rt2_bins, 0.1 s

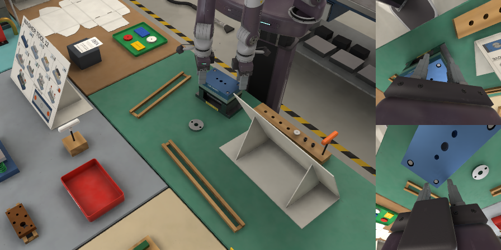R 388 -70 977, -1 -3 -100, 75 66 -3, 44. L 323 83 977, -1 0 -100, 76 65 0, 45. Base. Camera 1384 559 1974, -55 -39 -74, -57 82 0

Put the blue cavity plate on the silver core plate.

0 128 128 128 128 128 127 100 128 128 128 129 127 127 102 128 128 128
